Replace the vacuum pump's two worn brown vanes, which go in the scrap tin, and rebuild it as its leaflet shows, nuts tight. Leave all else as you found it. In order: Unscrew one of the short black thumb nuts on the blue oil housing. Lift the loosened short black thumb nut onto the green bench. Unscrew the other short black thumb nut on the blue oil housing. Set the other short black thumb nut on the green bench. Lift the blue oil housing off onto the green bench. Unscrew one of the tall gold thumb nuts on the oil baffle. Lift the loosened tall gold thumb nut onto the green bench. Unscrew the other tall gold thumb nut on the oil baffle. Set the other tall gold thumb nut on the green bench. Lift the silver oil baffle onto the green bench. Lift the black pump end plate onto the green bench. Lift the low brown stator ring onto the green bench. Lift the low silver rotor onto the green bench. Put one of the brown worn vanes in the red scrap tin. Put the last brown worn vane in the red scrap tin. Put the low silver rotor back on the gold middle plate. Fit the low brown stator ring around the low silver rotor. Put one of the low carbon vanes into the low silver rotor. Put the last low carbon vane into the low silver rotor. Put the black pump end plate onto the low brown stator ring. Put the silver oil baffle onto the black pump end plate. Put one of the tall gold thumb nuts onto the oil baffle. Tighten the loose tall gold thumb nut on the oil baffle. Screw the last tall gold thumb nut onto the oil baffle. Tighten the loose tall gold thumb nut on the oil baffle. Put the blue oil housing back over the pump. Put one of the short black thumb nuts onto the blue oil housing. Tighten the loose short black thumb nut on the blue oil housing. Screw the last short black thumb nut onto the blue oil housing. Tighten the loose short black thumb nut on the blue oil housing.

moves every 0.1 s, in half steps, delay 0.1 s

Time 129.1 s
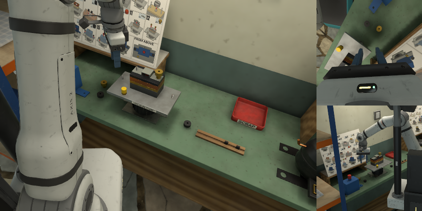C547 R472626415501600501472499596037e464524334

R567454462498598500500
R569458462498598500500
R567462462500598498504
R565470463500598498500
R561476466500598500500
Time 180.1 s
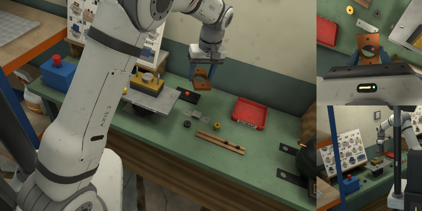C547 R551634405499600501400499495058e495534339

R588582513500558500500
R573586512500548500500
R556586508500536500500
R530576505501522498500
R511562501
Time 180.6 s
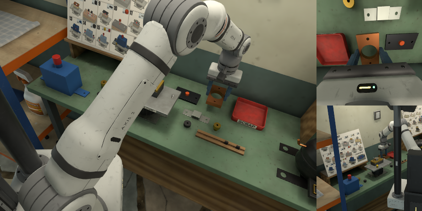C547 R569656407499600501408499538058e512550349

R500540500
R498520500500500500500
R498506500
R498504500500500500514
R498504500500500500512
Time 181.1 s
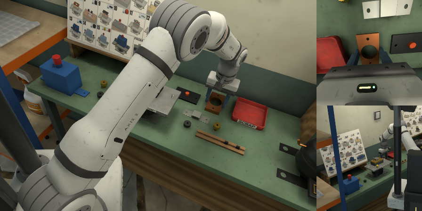C547 R570664407500600502408499540058e515555352

hold
hold
hold
hold
R500484500
R500464502
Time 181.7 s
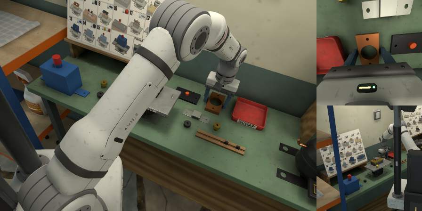C547 R570665407500600502408499540070e515555352

R498438500500498500500
R489420497500492500497
R469404493500480500507
R446398491500466500504
R429406489500454500500
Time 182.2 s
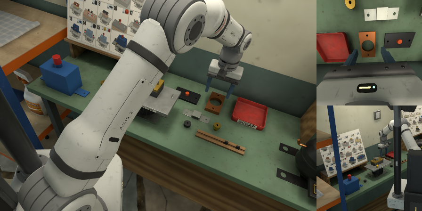C547 R567648406500600502406499534068e509547347

R416418486498444500504
R406430487498438500500
R398436487498434500500
R392442488500430500500
R389448487500426502494
